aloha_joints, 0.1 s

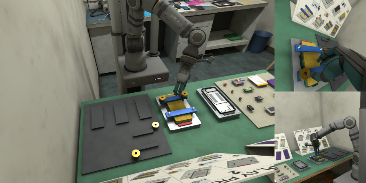R joints 8 14 42 108 -52 66 106, 461 114 882, 0 0 -100, 66 -75 0, 30, tips 13 18 104, 18 61 105, 3 61 105. Torso joints 419. Base. Camera 921 -167 1337, -74 14 -66, 22 97 -4
[0.140, 0.251, 0.735, 1.884, -0.909, 1.157, 1.850, 0.37, 0.013, 0.018, 0.104, 0.018, 0.061, 0.105, 0.003, 0.061, 0.105, 0.419, 0.000, 0.000, 0.000]

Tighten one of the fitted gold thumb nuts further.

[0.259, 0.123, 0.730, 2.008, -0.868, 0.905, 1.592, 0.34, 0.013, 0.020, 0.104, 0.018, 0.059, 0.105, 0.003, 0.061, 0.105, 0.419, 0.000, 0.000, 0.000]
